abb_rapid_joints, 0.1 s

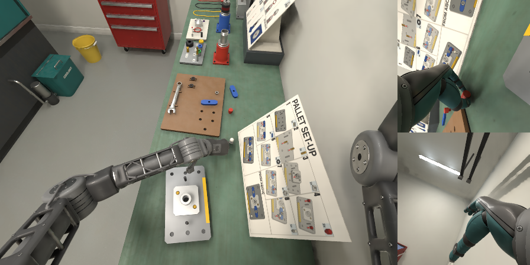R joints 86 12 -16 97 16 -72 24, 605 -151 1692, 90 23 -37, 38 -1 92, 96, tips 15 -12 123, 21 106 124, 4 106 125, -13 107 122. L joints 44 25 -71 92 35 -39 -35, 559 -42 916, 62 1 -78, -1 100 0, 8, tips 15 -29 124, 16 -62 126, 7 -44 69, -10 -40 61. Torso joints 450. Base. Head 6 60. Camera 226 7 1598, 49 5 -87, 11 -99 0
T_ROB_R: MoveAbsJ [85.7,12.2,-16.2,97.3,16.0,-72.1,23.6], vmax, fine, tool0;
T_ROB_R: g_MoveTo 96.0;
T_ROB_R: Set_thumb [15.0,-12.0,123.1];
T_ROB_R: Set_index [21.1,105.7,124.2];
T_ROB_R: Set_middle [4.0,106.4,125.3];
T_ROB_R: Set_ring [-12.5,106.7,121.6];
T_ROB_L: MoveAbsJ [43.6,24.6,-70.6,92.5,34.7,-38.9,-34.8], vmax, fine, tool0;
T_ROB_L: g_MoveTo 8.2;
T_ROB_L: Set_thumb [15.0,-29.5,124.3];
T_ROB_L: Set_index [15.7,-61.8,125.6];
T_ROB_L: Set_middle [6.6,-43.6,68.5];
T_ROB_L: Set_ring [-9.8,-40.3,60.6];
Set_torso [450.5];
Set_base [0.0,0.0,0.0];
Set_head [6.3,60.2];

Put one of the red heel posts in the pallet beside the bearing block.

T_ROB_R: Set_index [21.1,105.6,124.3];
T_ROB_R: Set_ring [-12.6,106.7,121.6];
T_ROB_L: MoveAbsJ [43.9,24.7,-70.4,93.0,34.9,-39.3,-34.7], vmax, fine, tool0;
T_ROB_L: g_MoveTo 0.0;
T_ROB_L: Set_thumb [15.8,-36.7,122.5];
T_ROB_L: Set_index [16.6,-54.4,123.6];
T_ROB_L: Set_middle [6.6,-43.5,66.4];
T_ROB_L: Set_ring [-9.8,-41.3,58.5];
Set_base [0.2,0.0,0.0];
